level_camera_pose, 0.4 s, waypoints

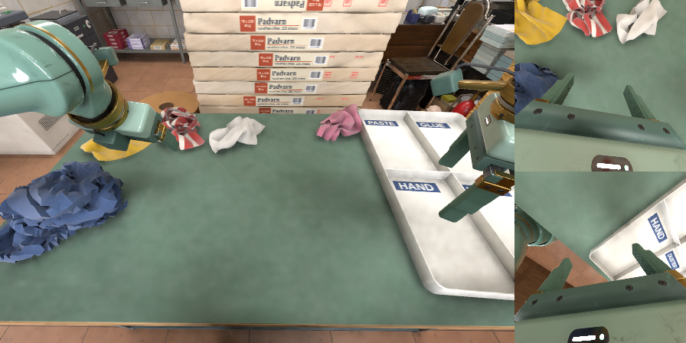R 300 254 203, 0 100 0, 50 0 87, 110. L -217 272 327, 0 87 50, 99 8 -13, 91. Base. Head 0 48. Camera 1295, 0 74 67, 100 0 0
R575563301500600500550500587110 L446568332500587550599508487091 B500500500 E500500

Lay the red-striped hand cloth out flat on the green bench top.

L447579349501587550600504492073
